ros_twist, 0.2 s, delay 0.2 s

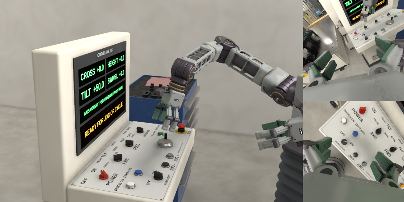R 581 -393 204, 32 -7 -95, -24 -97 -1, 112. L 487 9 290, 54 -75 -39, -83 -54 -12, 112. Camera 1265 666 679, -49 -82 -29, -86 50 3

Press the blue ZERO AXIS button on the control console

finished: true
